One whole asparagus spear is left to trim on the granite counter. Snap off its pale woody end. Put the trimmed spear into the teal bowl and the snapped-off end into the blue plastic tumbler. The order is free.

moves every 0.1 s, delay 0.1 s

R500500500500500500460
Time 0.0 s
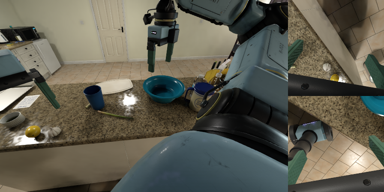C539 R515541348501600501563499578110e584511337 L435546285500600500437499422110e397509224

R501506500500504500460e502502499
R503515499500510500460e506506498
R506525499500517500460e510508495
R508533499500523500460e513506491
R508540498499528500473e513501488
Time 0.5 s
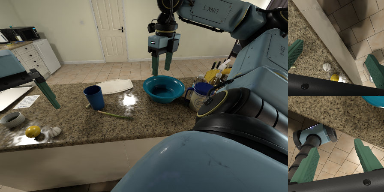C539 R517550348501600501577499564055e587513336 L435546285500600500437499422110e397509224

R508545498499532499500
R505548499500534499500e507499493
R500549500500534500500e500505501
R492547502499533500500
R484545504499533500500
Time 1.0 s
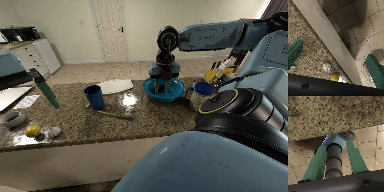C539 R518575347501600499600499507036e591514332 L435545285500600500437499422110e397509224

R475542506500534500500
R469536507500534500500
R463530508500534501500
R458524510500534500500
R454519510500534500500e451566512
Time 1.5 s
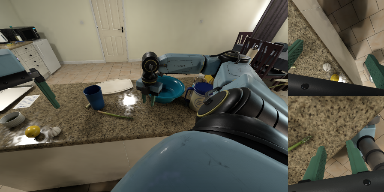C539 R502596351499600498584499445036e579542345 L435545285500600500437499422110e397509224

R452515510501534500500e450545509
R452512510501534500500e451528508
R453513510501534500500e453518506
R454515511501534500500e457510505
R455517511501534501500e459507503
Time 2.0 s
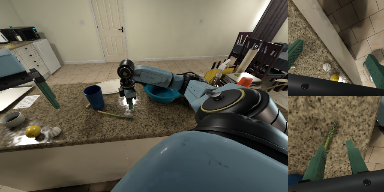C539 R476605357498600498533499405036e552566350 L435546285500600500437499422110e397509224

R458521511501534501500e461512498
R461526510501533501500e463517493
R470530508501525501500
R482530506501512501500
R492525503501504501500
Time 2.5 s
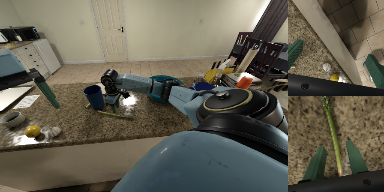C539 R457619362497600500478499402036e531574348 L435546285500600500437499422110e397509224

R498519502
R501511501
R501504501
R500500501
hold
hold
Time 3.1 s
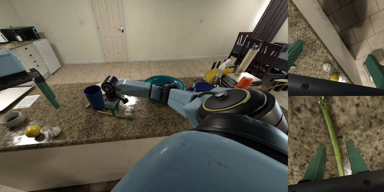C539 R455626362497600501476500403036e530577346 L435546285500600500437499422110e397509224

R500502501
R501506501
R501510501
R500512502
R500513502
R500512501
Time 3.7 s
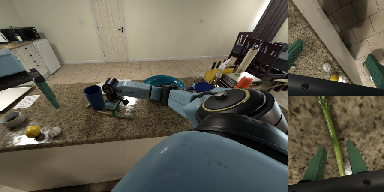C539 R455630363497600501476500403036e530578346 L435546285500600500437499422110e397509224

R501510500500501500500
R500507500
R499504500
hold
R500501500
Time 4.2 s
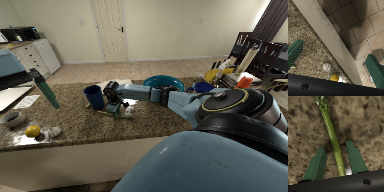C539 R455634363497600501476500403036e529579345 L435546285500600500437499422110e397509224

hold
R500501500500500500464 L500500500500500500460
L498503504499497499460e501498501
L496506510497492497460e504495503
L494510517496487494460e505499507
L492514522495483492473e505508512
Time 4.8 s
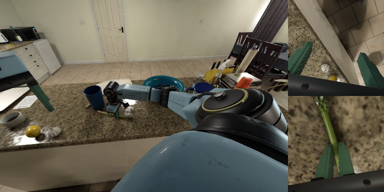C539 R455634363497600501476500403009e529579345 L434547287502600498442499419072e398508225

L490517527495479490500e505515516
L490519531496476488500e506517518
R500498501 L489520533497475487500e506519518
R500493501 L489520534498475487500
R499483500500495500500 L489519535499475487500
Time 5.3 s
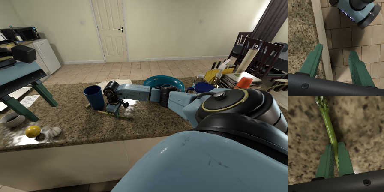C539 R456634363497600501476500403009e529579345 L429556302525597494479499402046e401516233

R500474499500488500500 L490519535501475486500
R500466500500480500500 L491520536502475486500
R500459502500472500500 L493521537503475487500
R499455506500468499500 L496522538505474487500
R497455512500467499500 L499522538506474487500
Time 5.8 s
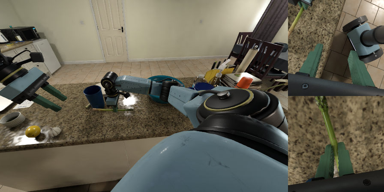C539 R455619363496600500505500400009e530572349 L424567321548587512526499404046e405528241

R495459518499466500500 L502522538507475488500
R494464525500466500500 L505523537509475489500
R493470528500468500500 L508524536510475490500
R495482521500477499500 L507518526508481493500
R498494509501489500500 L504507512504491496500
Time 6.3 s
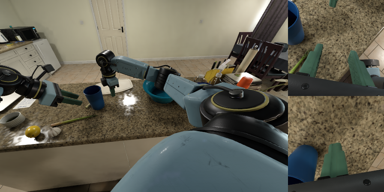C539 R453597374497600497564500423000e523559353 L425580342551571548568500427046e405542241

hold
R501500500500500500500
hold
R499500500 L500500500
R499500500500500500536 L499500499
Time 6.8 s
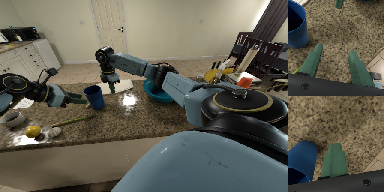C539 R452596377498600497571500429000e522557353 L426582345550568554574500433045e405544241

R492501494500502501500 L494498490
R481502487499505503500 L486495479
R467502479499507505500 L476492467
R458503474500509506500 L471490459
R451504470500511507500 L473490460
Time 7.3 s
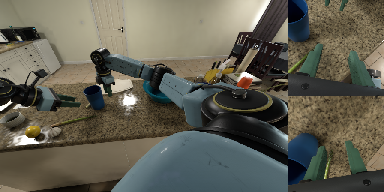C539 R444596371493600497566502425036e517559352 L420580336549568554574500433045e397544232

R446506467499512508500 L477491466
R444511469500513509500 L483494476
R444519474501513509500 L489496483
R447530482501513509500 L494498491
R452539491501512509500
